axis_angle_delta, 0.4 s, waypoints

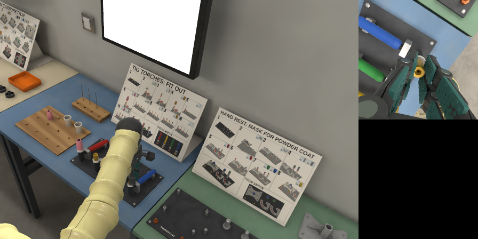R 564 -518 118, 1 -1 -100, -97 -23 0, 14. Base. Camera 21 -1010 1026, 66 39 -64, 57 -81 10

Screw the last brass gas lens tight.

position: 0.0 0.0 0.0; rotation: 0.01 0.00 -1.00 8.0; gripper: 0.0
base: 0.0 0.0 0.0
